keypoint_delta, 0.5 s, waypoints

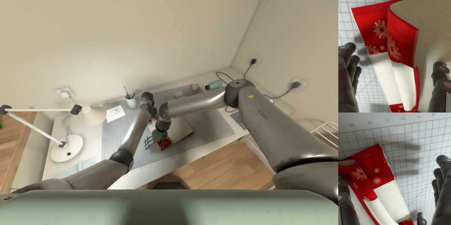R -78 699 295, -22 98 -5, -94 -22 -27, 126, tips 0 -87 139, 23 74 146, 0 74 147, -23 74 147. L -127 705 471, 0 100 -1, 96 0 27, 126, tips 0 77 144, 23 -70 148, 0 -68 149, -23 -68 149. Base. Head 0 52. Camera 1486, 0 79 61, 100 0 0

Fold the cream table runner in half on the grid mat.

R497502499492500497501497500t500517506i500495500m500495500r500495500 L498501498493501499501499504t500494501i500501499m500500498r500498498 B500500500 E499500
